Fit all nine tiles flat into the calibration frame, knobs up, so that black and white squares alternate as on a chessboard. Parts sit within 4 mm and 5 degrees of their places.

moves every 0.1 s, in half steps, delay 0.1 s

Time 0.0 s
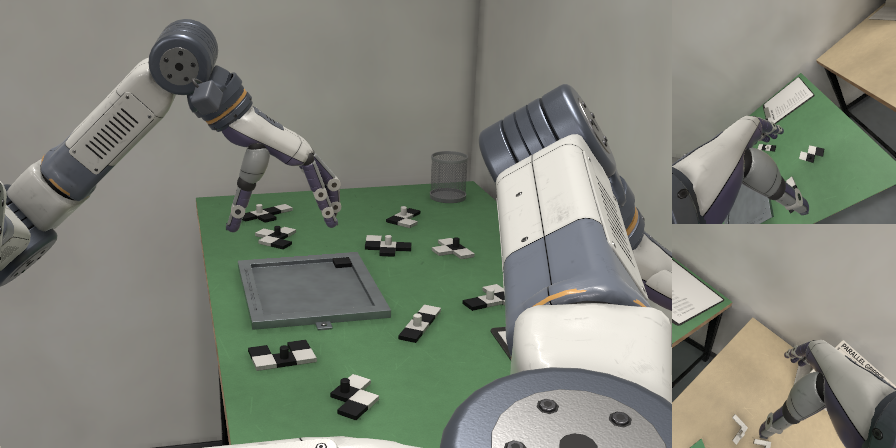C520 R562586403500600500598500519096t515488623i521606624m504606625r487607622l472604602e523552317 L485587498500600500402500481096t515512623i521394624m504394625r487393622l472396602e400593500

hold
B500502500
B500506500
B500512500
B500518500
B500524500
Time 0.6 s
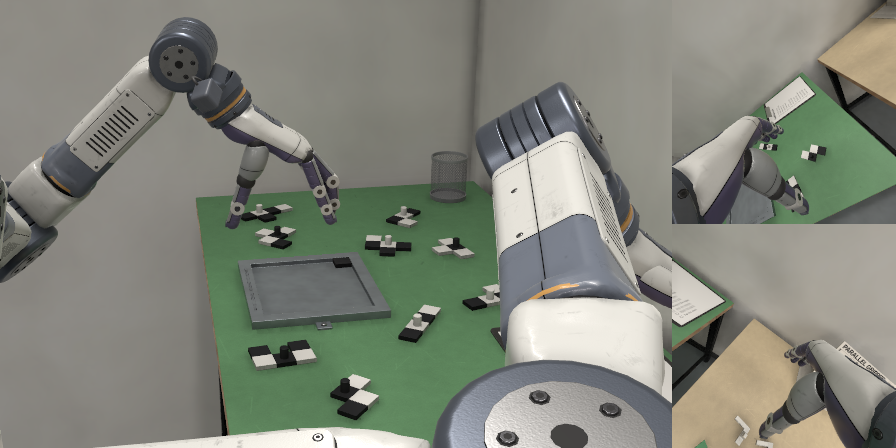C520 R561586407500600500598500519096t515488623i521606624m504606625r487607622l472604602e522552321 L484587502500600500402500481096t515512623i521394624m504394625r487393622l472396602e399593504

B500530500
B500536500
B499541501
B499545501
B500550500
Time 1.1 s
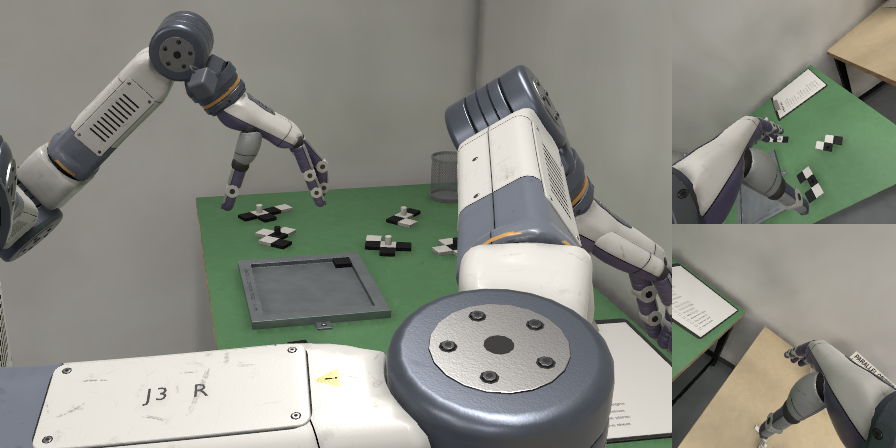C520 R557586427500600500598500519096t515488623i521606624m504606625r487607622l472604602e518552341 L480587522500600500402500481096t515512623i521394624m504394625r487393622l472396602e395593523

B500555500
B500558500
B500561501
B500565501
B500569500
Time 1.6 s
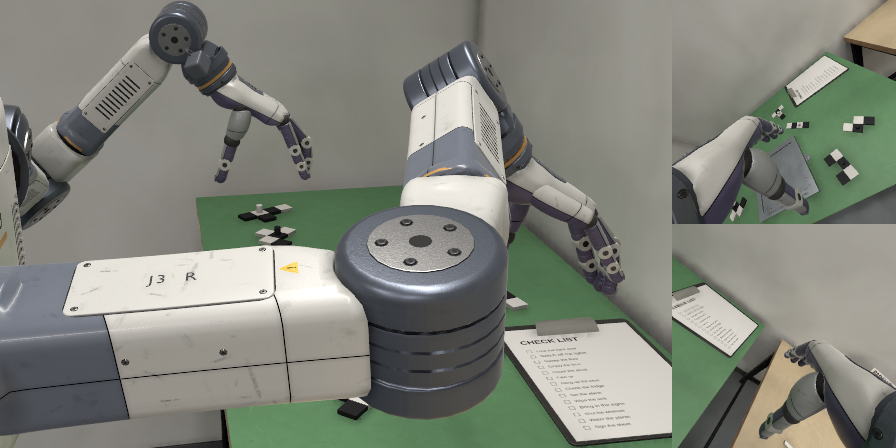C520 R551586458500600500598500519096t515488623i521606624m504606625r487607622l472604602e512552372 L474587553500600500402500481096t515512623i521394624m504394625r487393622l472396602e389593555

B500571500
B500573500
B500573501
B499575501
B499575500
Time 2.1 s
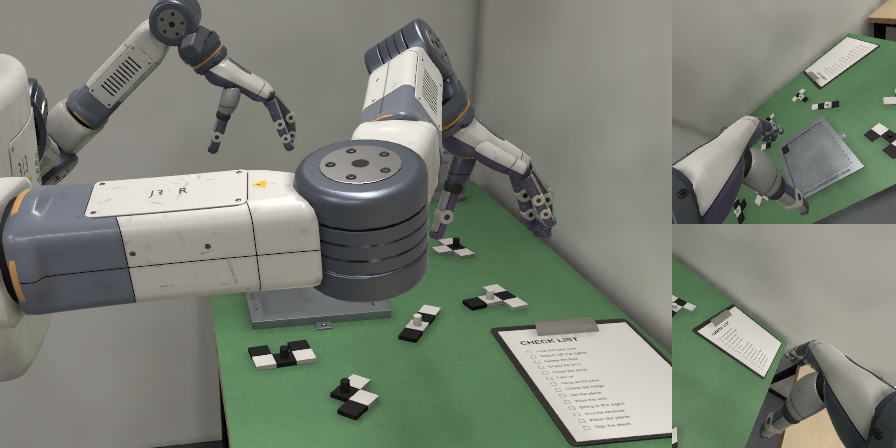C520 R543586497500600500598500519096t515488623i521606624m504606625r487607622l472604602e505552411 L466587592500600500402500481096t515512623i521394624m504394625r487393622l472396602e381593593

B501574500
B501574501
B499572501
B499571500
B500569500
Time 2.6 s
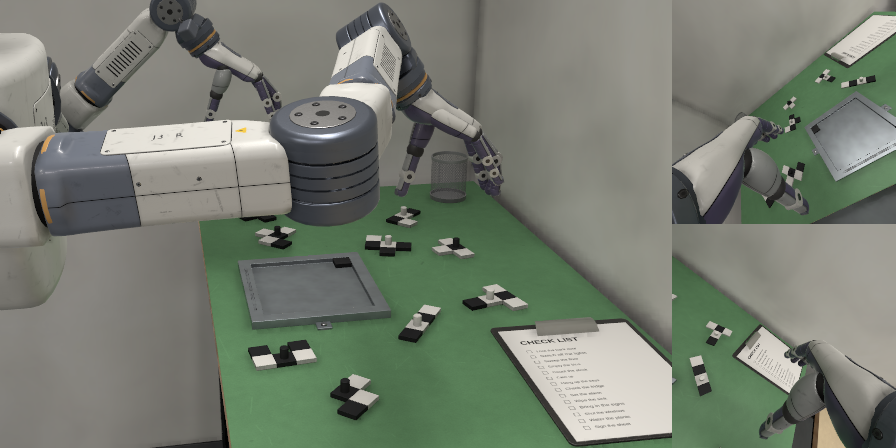C520 R535586536500600500598500520096t515488623i521606624m504606625r487607622l472604602e497552450 L458587631500600500402500481096t515512623i521394624m504394625r487393622l472396602e373593632

B501566500
B501563501
B500560501
B499556500
B500552500
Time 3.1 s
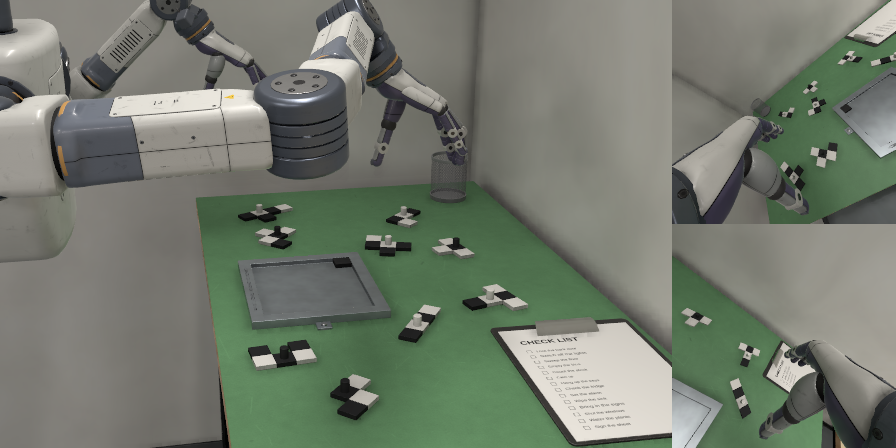C520 R529586569500600500598500520096t515488623i521606624m504606625r487607622l472604602e491552483 L451587664500600500402500480096t515512623i521394624m504394625r487393622l472396602e366593664

B501547500
B500542500
B500537500
B500532501
B500526501
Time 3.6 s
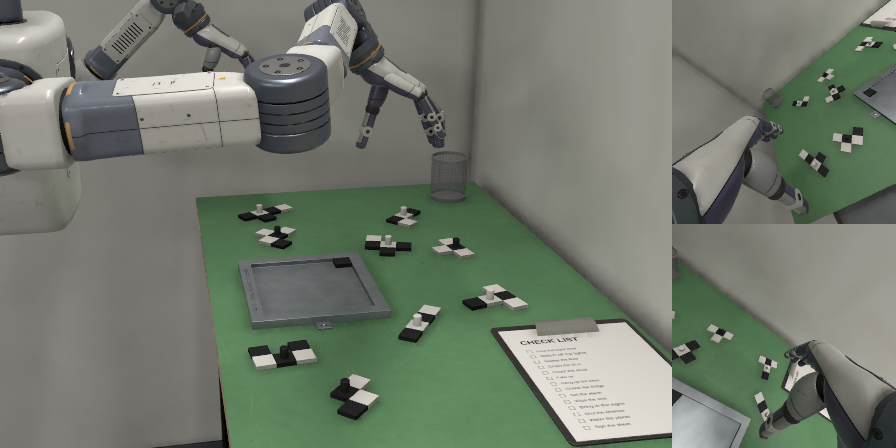C520 R525586589500600500598500520096t515488623i521606624m504606625r487607622l472604602e487552501 L448587684500600500402500480096t515512623i521394624m504394625r487393622l472396602e363593683

B500520500
B500514500
B500508500
hold
hold
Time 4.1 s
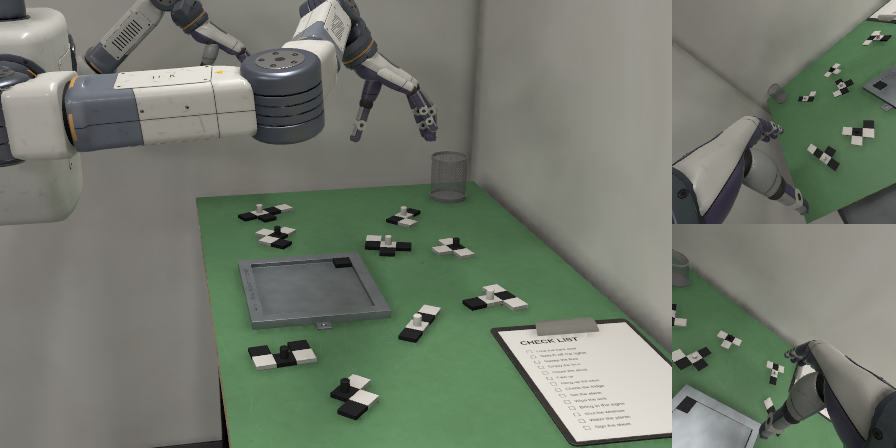C520 R523586598500600500598500520096t515488623i521606624m504606625r487607622l472604602e485552511 L446587692500600500402500480096t515512623i521394624m504394625r487393622l472396602e361593692

hold
hold
hold
hold
hold
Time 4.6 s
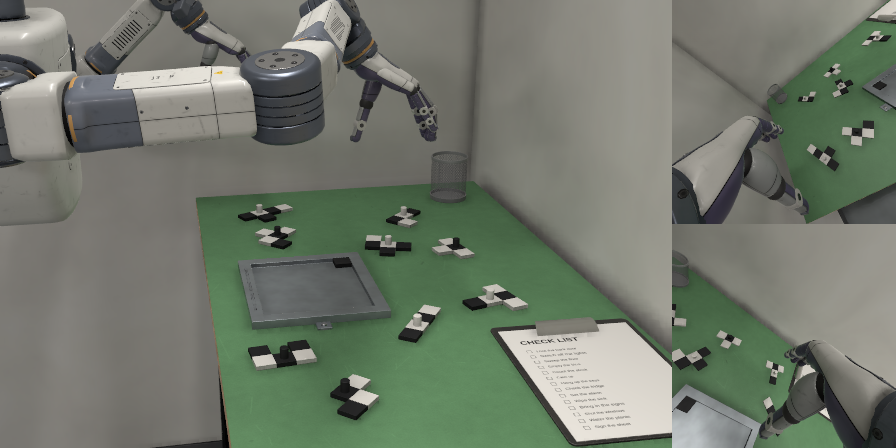C520 R523586597500600500598500520096t515488623i521606624m504606625r487607622l472604602e485552511 L446587691500600500402500480096t515512623i521394624m504394625r487393622l472396602e361593692

hold
hold
Ri501500500r500495501
Rm501500500r500472499l501485506
Ri502500500m502500500r501440477l505454502
Rr502443452l507438477
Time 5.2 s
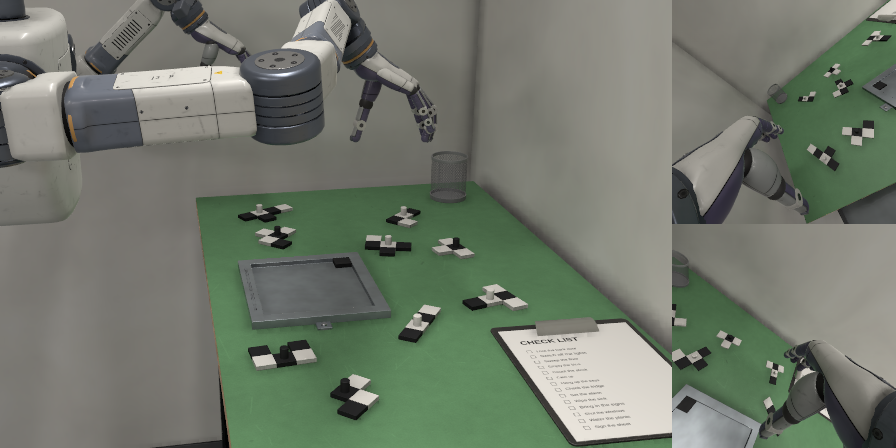C520 R523586597500600500598500520096t515488623i522605624m505606625r486585622l473594607e485552511 L446587691500600500402500480096t515512623i521394624m504394625r487393622l472396602e361593692

Rr506469449l506455454
Rr502493473l504484459
hold
Rr500501496l501500495
Rl501500498
